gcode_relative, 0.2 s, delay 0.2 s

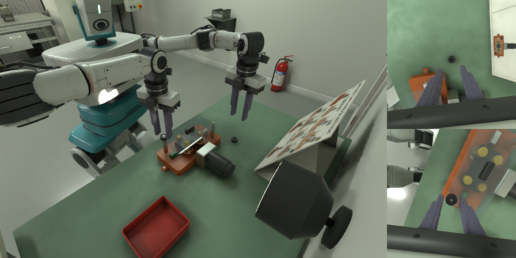R 359 -90 127, 0 0 -100, 100 0 0, 38. L 570 114 142, 0 0 -100, 95 -32 0, 40. Base. Camera 692 -508 575, -35 69 -64, 89 45 -1

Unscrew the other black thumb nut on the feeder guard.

T1 G91 G1 X0.1 Y0.1 Z-3.5
